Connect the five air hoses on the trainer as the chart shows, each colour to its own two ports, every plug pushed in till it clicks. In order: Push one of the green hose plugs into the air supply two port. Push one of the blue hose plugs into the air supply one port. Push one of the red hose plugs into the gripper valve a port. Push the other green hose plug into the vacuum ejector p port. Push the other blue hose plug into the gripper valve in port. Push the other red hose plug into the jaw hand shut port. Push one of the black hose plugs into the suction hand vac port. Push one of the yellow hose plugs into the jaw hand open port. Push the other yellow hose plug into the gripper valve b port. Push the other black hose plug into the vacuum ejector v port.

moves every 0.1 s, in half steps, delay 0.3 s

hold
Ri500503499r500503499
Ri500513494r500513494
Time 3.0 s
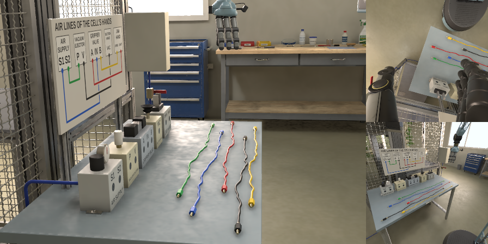C514 R542540740500600500514500401152t500408676i530590678m500590678r470590678e603386690

Ri500520490r500520490
Ri500528482r500528482
Ri500522485r500522485
Ri500515489r500515489
Ri500507494r500507494
hold
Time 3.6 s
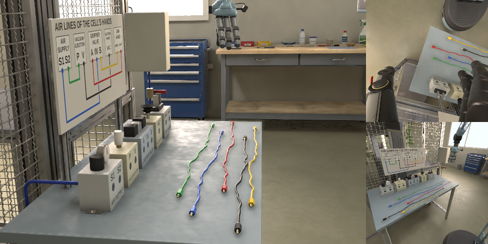C514 R542540740500600500514500401152t500407676i530618663m500590678r470618663e603386690

Ri500502498r500502498
Ri500504496r500504496 B505500500
B518500500
B534500500
B546500500
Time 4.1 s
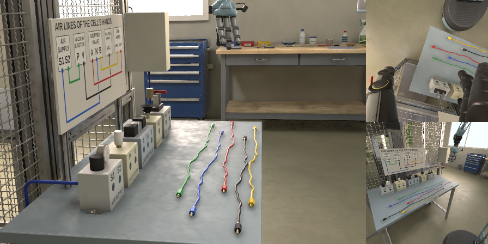C514 R541540740500600500514500401152t500407676i530622660m500590678r470622660e603386690

B550500501
B544500501
B531500500
hold
hold
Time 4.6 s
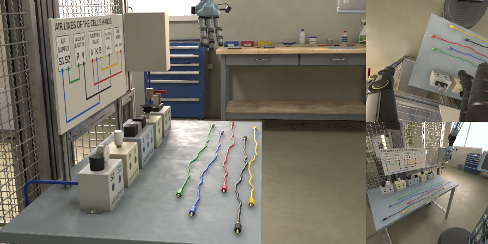C514 R520540737500600500514500401152t500407676i530622660m500590678r470622660e582386687

hold
hold
hold
hold
hold
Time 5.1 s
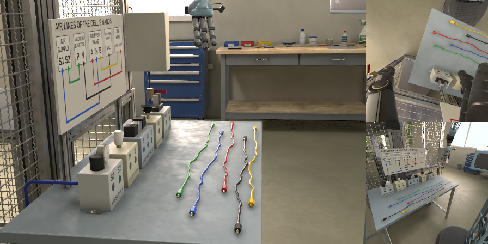C514 R517540737500600500514500401152t500407676i530622660m500590678r470622660e579386686

R499506479500496500500t500502500i500503497m500498500r500503497
R493516454500492500500t500505500m500495500
R490526424500486500500t500509500m500492500
R491530404500482500500t500510500m500490500
R489538386500480500500t500510499m500490499
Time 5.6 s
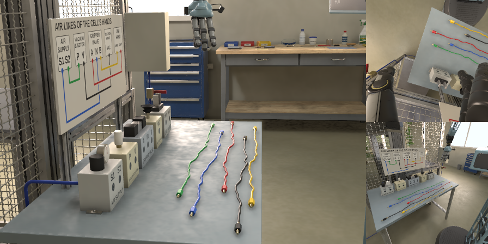C514 R516541733500600500516500401152t500410676i530621660m500588678r470621660e578386685

R487542376500478500500t500509499m500489499
R487544371498476499500t500507500m500490500
R487542371498476499500t500506500m500490500e459506447
R487542371498478499500t500506500m500489500
R486542373500478500500t500507500m500488500
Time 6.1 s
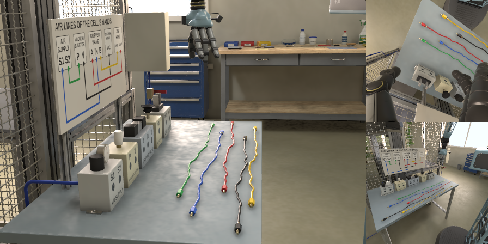C514 R513551705500600500534500406124t500424676i530621660m500571678r470621660e571385676

R486542373500476500500t500508500m500488500
R487542374500476500500t500508500m500488500
R487542371498476499500t500509500m500489500
R487544371498478499500t500509500m500489495
R484542372498478499500t500509499m500488489e457528424
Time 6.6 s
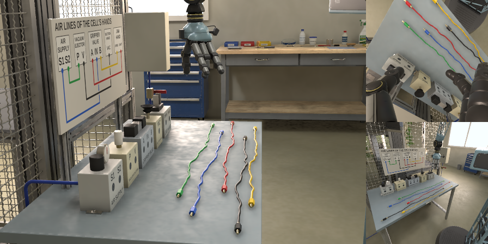C514 R510562672501600500553500415098t500433676i530621660m500554678r470621660e560388660

R486542373500476500500t500509500m500489485e458530417
R486542373499476502500t500510500m500490487e461530415
R488542372499476502500t500510499m500490492e463534416
R487542374500478500500t500510494m500490497e466536415
R486542373500478500500t500511489m500490499e470538415
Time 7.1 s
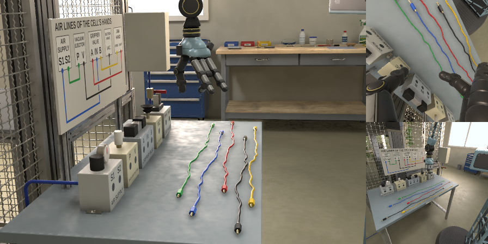C514 R507573640501600499569499428067t500445676i530621660m500536663r470621660e549396640

R484542372498476499500t500511485m500490500e474542412
R487544371498476499500t500510487m500495500e477544409
R486542373499476502500t500510492m500495500e481544411
R487542374499476502500t500508496e484546414
R487542374500478500500t500507499
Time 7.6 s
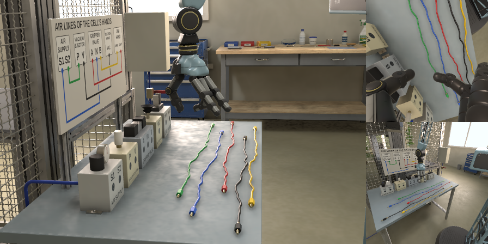C514 R503584607502600499582498443036t500463662i530621660m500522660r470621660e542406618

R486544373500478500500t500505500
R486546373499478502500t500506501
R487548376497476501500
R488550377498476499500t500505500
R488552379500478500500t500501499m500498499e502568421
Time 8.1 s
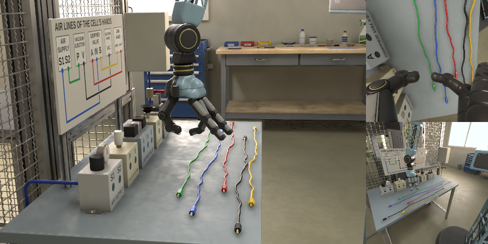C514 R500595575502600500592498461024t500472658i530621660m500519660r470621660e539419596

R487548389499480502500t500504497i500501499m500492496r500501499e505564425
R490542406499484502500t500502500i500504496m500501500r500504496
R493530437499488502500t500503499i500503497m500497499r500503497
R497520461499492502500t500501501m500504502
R498508481i500503497m500503501r500503497
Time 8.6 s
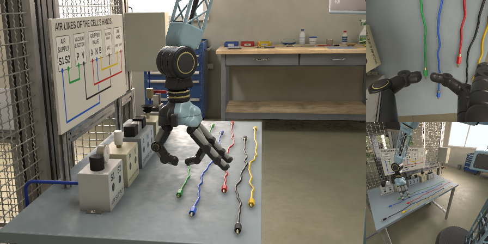C514 R497607546503600500598497479014t500477657i530620661m500515658r470620661e539436578

hold
Ri500503497r500503497
Ri500503497r500503497
Ri500503497r500506494
Ri500503497
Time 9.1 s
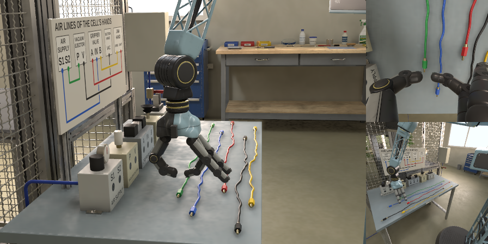C514 R496610541502600500598497482018t500478657i530618663m500519660r470618663e539439575

hold
Ri500505496
R499502502
R500510509
R502520519i500505496
R503532530i500505496
R503540535
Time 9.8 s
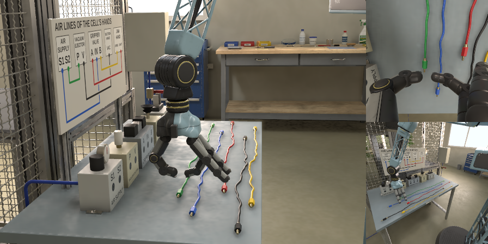C514 R496610541502600500598498482018t500478658i530619662m500519660r470619662e539440575

R503542526
R501536512
R501528503i500502498
R499520502
R499512502
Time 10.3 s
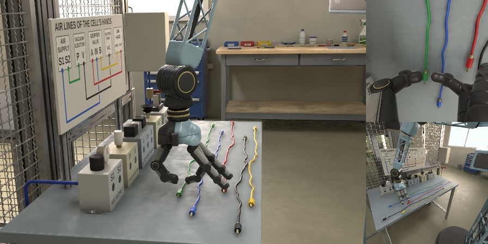C514 R497619547503600500598497482018t500478658i530623659m500519660r470619662e537447578

Ri500503497
Ri500502498
hold
Ri500502498
Ri500502497
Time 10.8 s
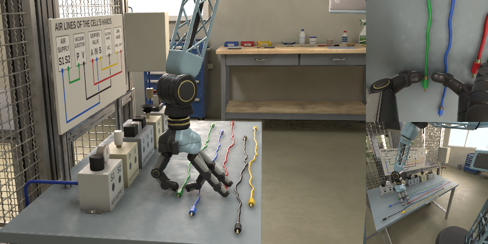C514 R497623548503600500598497482018t500478658i530623658m500519660r470619662e536450578

hold
Ri500503497
Rt500502500i500503497m500499500
Rt500505500i500502498m500495500
hold
Rt500504500m500495500
Rt500503500m500495500
Rt500503500m500495500
Rt500503500m500495500
Rt500504500m500495500
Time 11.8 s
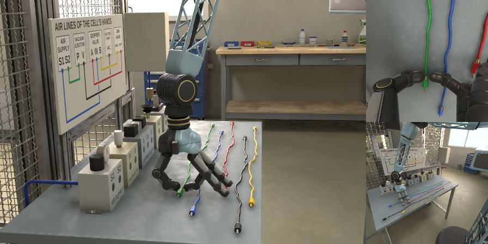C514 R497623548503600500598497482007t500483658i530623659m500514660r470619662e536449578

Rt500501500m500499500
Rt500506496i500500499m500489493r500504496
Rt500513491i500497503m500478484r500501499
Rt500518487i500493506m500471477r500497503
R500498500t500519487i500491507m500470477r500495504
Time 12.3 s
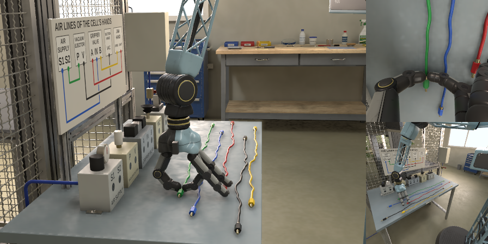C514 R497623548503600500598497482001t500485658i530623659m500510660r470619662e536449578

R500484500i500490508r500494504
R500462500500504500500t500519487i500491507r500494504
R497440496500516500500i500492505m500470477r500495503
R494424490501530498500t500520487i500496503r500494504
R490420484500546496500i500498501r500493504
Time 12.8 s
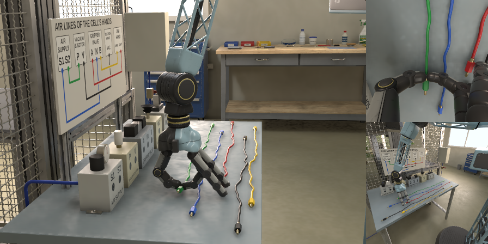C514 R497619548503600500598497481000t500486658i530613667m500509660r470611668e537446579

R487422481501560494500i500496502m500469476e520442485
R485434481500566491500i500499501r500496502e517460484
R484448479499566493500t500520486r500496502e513472486
R485470481499566493500
R485486481499568493500r500496502
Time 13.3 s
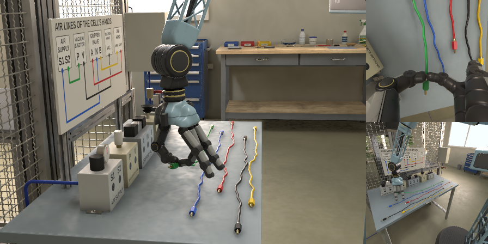C514 R494601544506600498582494443000t500487658i530602674m500509661r470602673e541432576

R485504480496568494500
R485512480496566494500
R484520483495566496500r500498501
R482526482495564496500
R475538488495554497500
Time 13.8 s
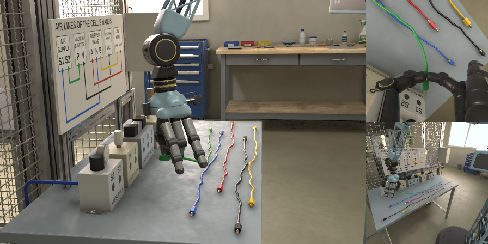C514 R490598538508599492534490407000t500487658i530606671m500509661r470598675e542432574

R463544493496540498500
R457544502498522499500e490558497
R458538504e489558499
R464526505499502502500e493540505
R471514508e493526510
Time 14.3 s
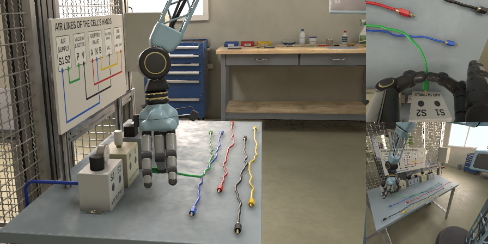C514 R483607536506599486493487401000t500487658i530606671m500509661r470597676e540444572

R482504505499500502500e496514505
hold
R500500500
hold
hold
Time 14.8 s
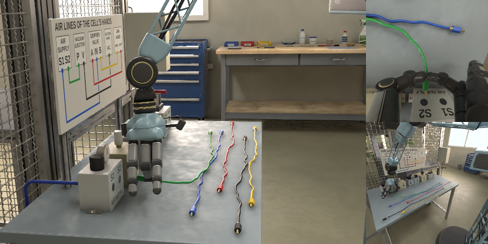C514 R477611537506599486492486401000t500487658i530606671m500509661r470597676e538451573

hold
R490508502
R480514506
R472512507
R472504507
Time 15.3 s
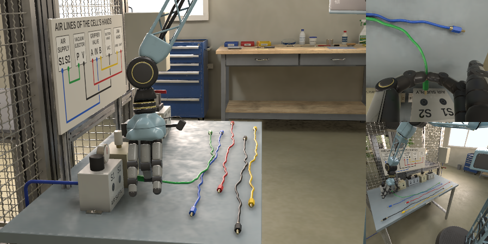C514 R476611537506599486492486401000t500487658i530606671m500509661r470597676e538451573

R476498504
R480498504
R486500502
R488500501
R491498500499500502500
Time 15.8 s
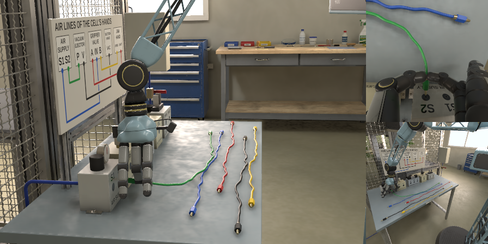C514 R470613538506599486492486401000t500487658i530606671m500509661r470597676e537457575

R492494498499500506500
R495490497500502509500
R493484497502502510500
R493486497500502509500
R492488498
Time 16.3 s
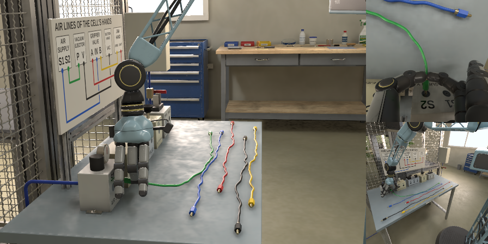C514 R468612538503599486492486401000t500487658i530606671m500509661r470597676e537456575

hold
R493494501501500503500
hold
hold
hold
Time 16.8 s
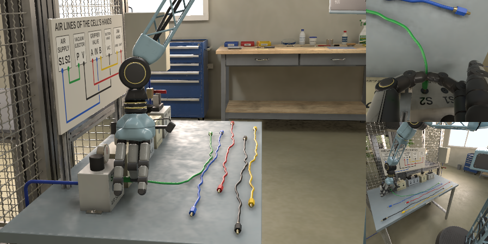C514 R468611538500599486492486401000t500487659i530606671m500508661r470597676e538454574

R488492501
R484490501
R480490504
R482492505
R478490505
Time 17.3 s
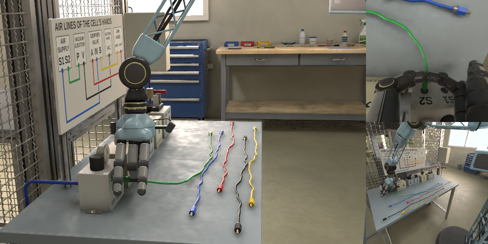C514 R467611537499599486492486401000t500487659i530606671m500508661r470597676e538454574

R478490505
R478492505t500521485m500468475r500499500
hold
hold
Rm500468474r500498500
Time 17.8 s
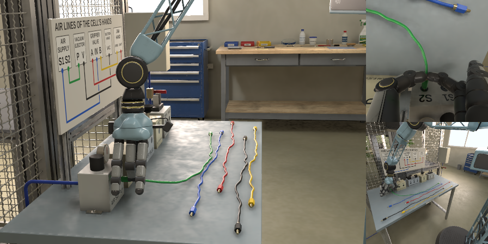C514 R466611537500599486492486401000t500487659i530606671m500509661r470597676e538455574

hold
hold
R495494502
R504498502
R506498501
R507498499
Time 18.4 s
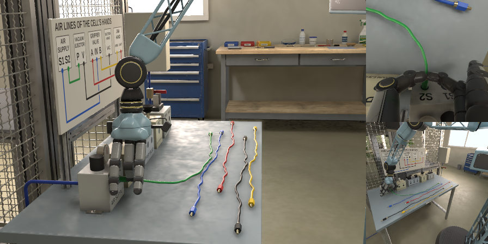C514 R465611538500599486492486401000t500487659i530606671m500508662r470594676e537455574

hold
R508498497
hold
R505498498
Rt500522485m500468474
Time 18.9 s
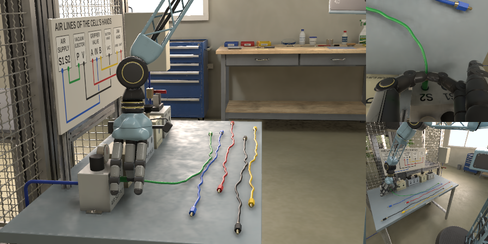C514 R465611538499599486492486401000t500487659i530606671m500508662r470594676e538454574

hold
R504498502t500521484r500501500
R499498502t500514489i500505496m500477482r500509496
R495498502t500501496i500514490m500495493r500520490
R496498500t500492500i500513491m500510498r500523486
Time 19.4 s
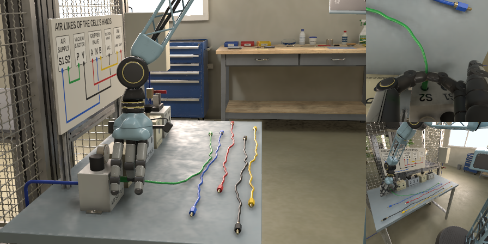C514 R466611538499599486492486401000t500488659i530606671m500508662r470594676e538454574

R498498499t500490500m500512499r500522485
R500498500t500490500m500513500r500512491
R506496501t500495499i500508493m500506500r500508494
R513482502t500499499m500501500
R521462499500496500500
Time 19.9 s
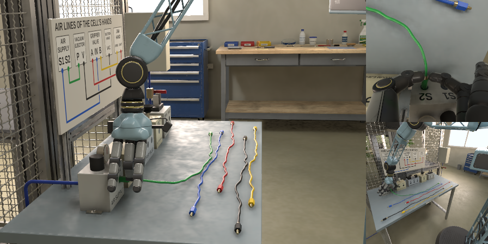C514 R465611537499599486492486401016t500479659i530618663m500518660r470622659e538454574

R536450491503480499500
R550448480503460499500e516438485
R559458466504444500500e517450479
R559468460506434501500e518460477
R561480456506428501500e517474475
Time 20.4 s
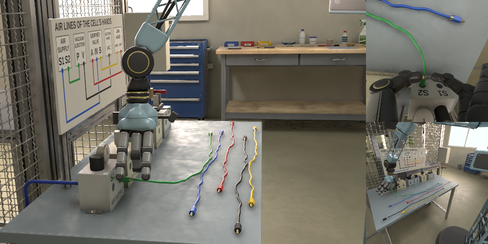C514 R472602536500599487506487401018t500478658i530625657m500519660r470625657e539443573

R561486456506426501500
R563500457506428501500
R560508454505428503500
R561526456505428504500
R561540456505430504500
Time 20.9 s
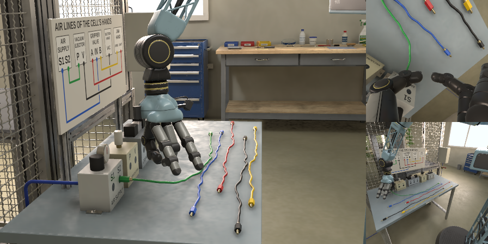C514 R488597525505600493562492422018t500478658i530625657m500519660r470625657e544435567

R557548461503436504500
R548546465501444503500
R534534476501460503500
R522522486501476503500
R512510493499488502500
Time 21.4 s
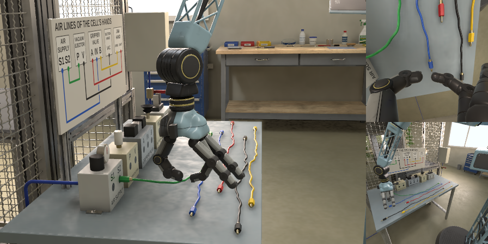C514 R502606515504600499596496471018t500478658i530625657m500519660r470625657e547440559

hold
hold
hold
R500500500
hold
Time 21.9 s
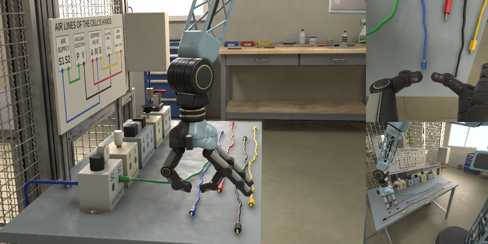C514 R505609513503600499598497482018t500478658i530625657m500519660r470625657e548442557

hold
R498510508
R498522517
R499538526
R497544530
R499546524e497534496
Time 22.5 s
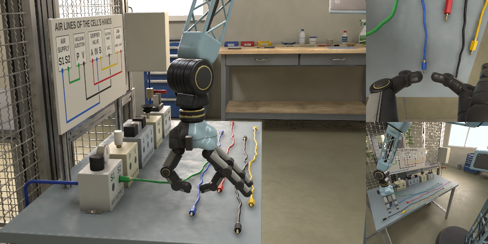C514 R505612514503600499598497482018t500478658i530625657m500519660r470625657e547444558

R500538513502500501500e499532493
R501530503e500526496
R499520502e499520497
R499512502e501510498
Re502504496
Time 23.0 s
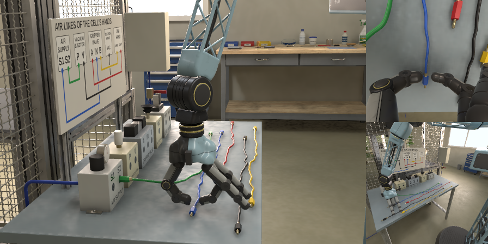C514 R505622519503600500598497482018t500478658i530625657m500519660r470625657e545452559

hold
hold
hold
hold
Rt500502500m500498500
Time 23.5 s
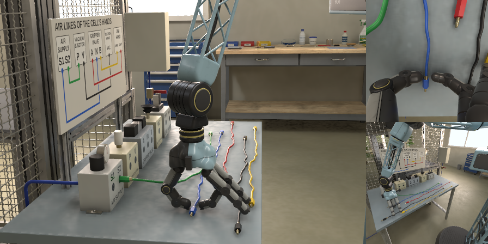C514 R505623519502600500598498482018t500478658i530625657m500519660r470625657e546453558

Rt500506500m500495500
hold
Rm500495500
Rt500503500m500495500
Rt500503500m500495500
Rt500504500m500495500
Rt500504500m500495500
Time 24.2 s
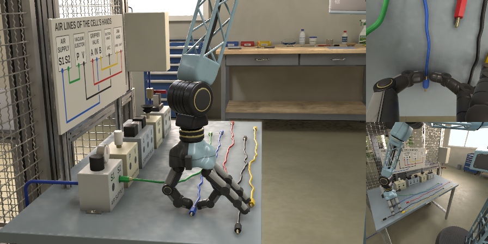C514 R505623519502600500598498482006t500484658i530625657m500513660r470625657e546453558

R500496500t500500499m500499500
R502482501t500502497i500497502m500494496r500497502
R502462501t500505497i500495504m500492495r500495505
R500440500i500493506m500492495r500494505
R498424499500504500500m500491495r500494505
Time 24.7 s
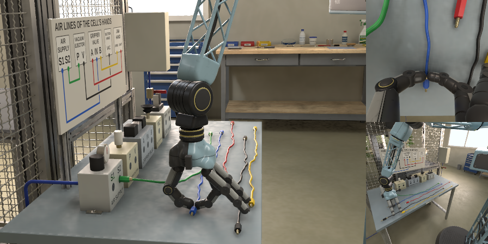C514 R505622519502600500598498482001t500485658i530624657m500510661r470624657e546452558

R493416501500516500500t500506497i500495504
R485416504501532498500i500496503m500490495r500496503
R476434504503548499500i500496503m500489494r500496503
R471460504505560498500t500507496i500497502m500488493e519478480
R470478501505566498500e518496473
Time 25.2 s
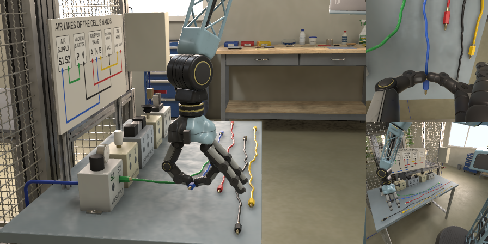C514 R503604519502600500596498471000t500486658i530616664m500510660r470616664e548435560

R468486502504568500500t500508495i500497502m500487492r500497502
R469492505504568500500
R468498507504566497500t500509495i500498502m500486491r500497502
R467506504504566497500
R467512504503566499500t500510494i500498501m500484490r500498501
